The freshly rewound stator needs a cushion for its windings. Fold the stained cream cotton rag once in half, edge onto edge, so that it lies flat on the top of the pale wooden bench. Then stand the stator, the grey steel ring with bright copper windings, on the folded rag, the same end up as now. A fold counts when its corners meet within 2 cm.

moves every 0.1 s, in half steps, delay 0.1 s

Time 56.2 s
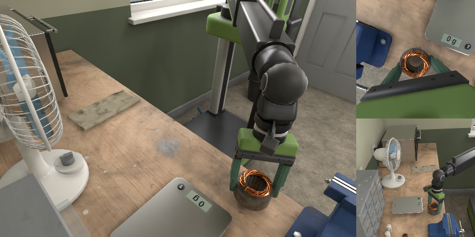C537 R547611335499599487401501516084e550544369

R500460502e502468500
Re502486500
hold
hold
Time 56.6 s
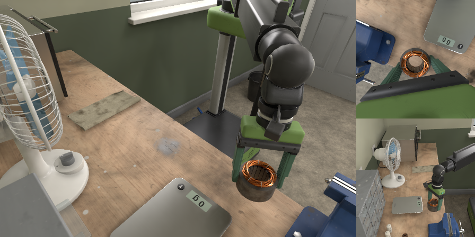C537 R547604336499599487401501516084e550537370

hold
hold
R482496516
R462496534
R433496556
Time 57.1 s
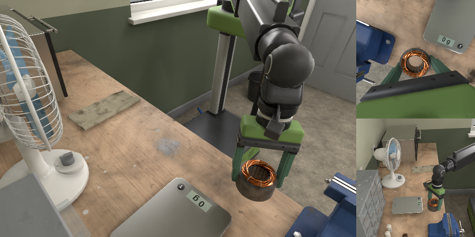C537 R546604336499599487401501516084e550537370

R412496574
R399498582
R395498588
R393498588
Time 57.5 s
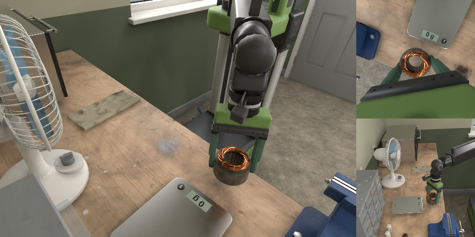C537 R532604347499599486401501516084e539537380

R395498588
R395498588
R393498588
R393498588
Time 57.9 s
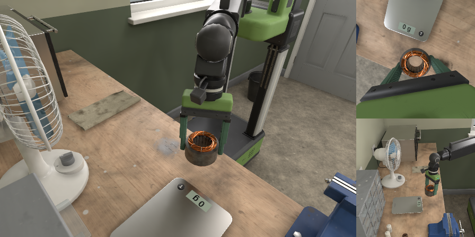C537 R515604361499599486401501515084e525537393

R395498588
R395498588
R395498588
R393498588
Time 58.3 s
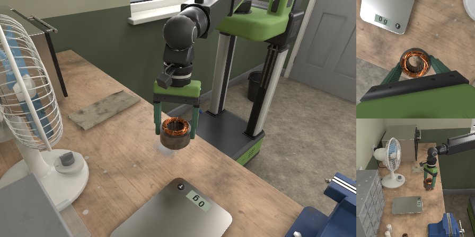C537 R498604375499599486401501515084e510537406

R393498588
R393498588
R395498588
R395498588
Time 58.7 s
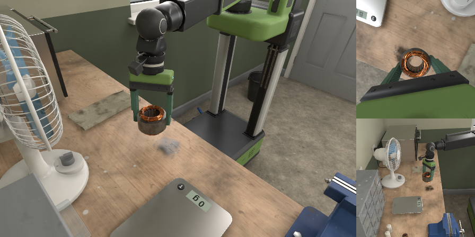C537 R481604389499599486401501515084e495537419

R395498588
R395498588
R395498588
R395498588
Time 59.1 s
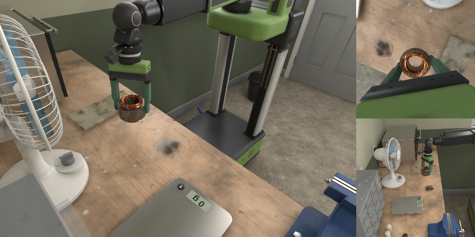C537 R464604403499599486401501515084e481537431

R393498588
R393498588
R397498586
R412498574
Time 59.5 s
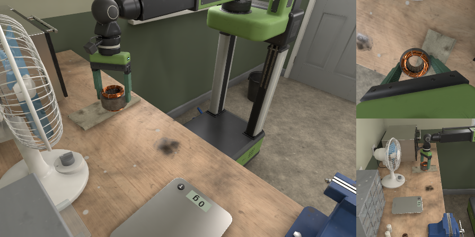C537 R447604416499599486401501515084e466537443

R432498558
R459498535
hold
hold
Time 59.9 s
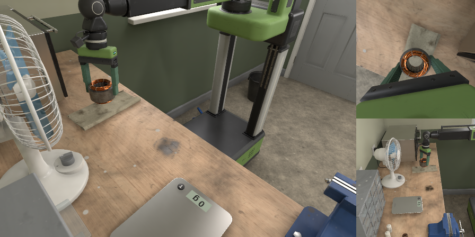C537 R437604425499599486401501515084e456537452

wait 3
Re502508500
R502508500e502518504
R502526500e502528500
R502544502e502544500
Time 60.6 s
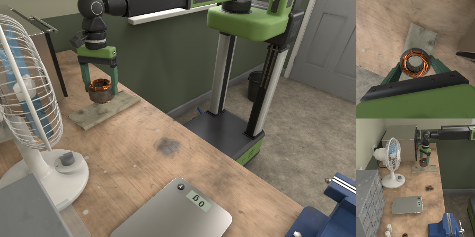C537 R436604425499599487401501516084e455537452

R502556502e502556500
R500554502e502560502
R500540502e500550504
Re500530500
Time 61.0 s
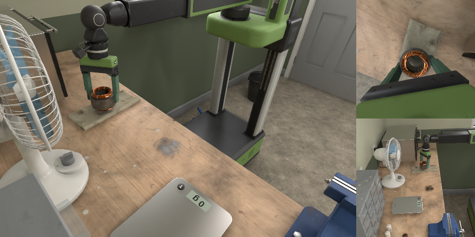C537 R436613425499599487401501516084e455545452

hold
hold
R500500500
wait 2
R500508500500500500526
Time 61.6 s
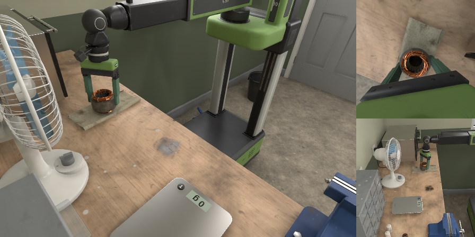C537 R436614426498599486401501516084e455548452

hold
hold
hold
hold
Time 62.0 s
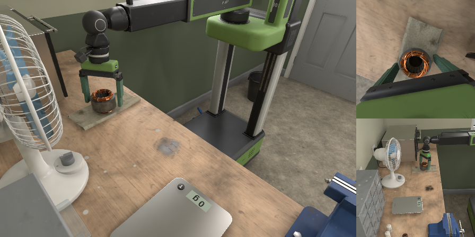C537 R436615426498599486401501516110e455549452

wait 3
R500496500
R500484500e500484498
R500466500e500466498
R500448500e500452500
R500432500e500442502
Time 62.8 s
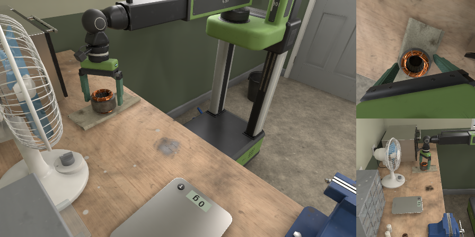C537 R436614426498599486401501516110e455547452

R500424500e502440504
R500424500e500438504
R500426500e500440502
R500432500e500440498
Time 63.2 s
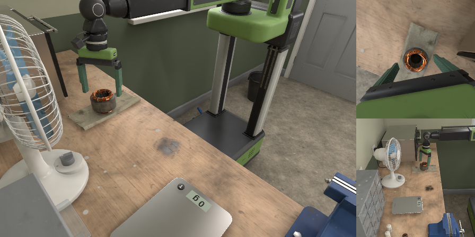C537 R436604426498599485401501516110e455538453

R500444500e499442494
R500462498e499462494
hold
hold
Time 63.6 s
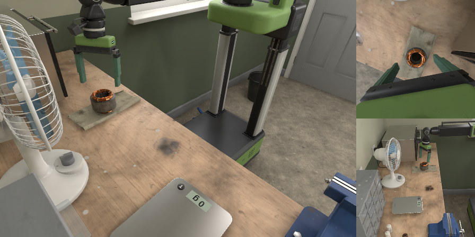C537 R436595426498599486401501516110e455528452

R500500500
hold
hold
hold
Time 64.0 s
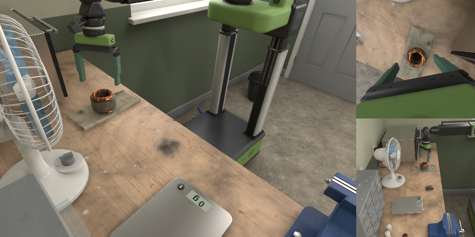C537 R437594425498599486401501516110e455528452

hold
hold
hold
hold
